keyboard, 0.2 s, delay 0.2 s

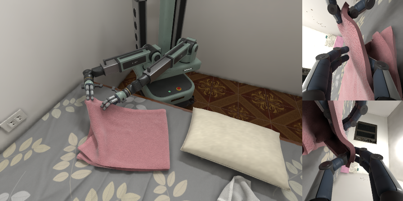R -347 635 606, 31 0 -95, 23 -97 7, 0, tips 0 -11 146, 12 6 148, -12 6 147. L -268 682 582, -73 13 -67, -14 93 33, 13, tips 0 14 145, 12 -16 147, -12 -16 147. Camera 775, 1 73 69, 100 -1 0

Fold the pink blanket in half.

R> x1 L> f2 w1 j1 x13 thumb 0 -3 0 index 0 3 0 middle 0 3 0
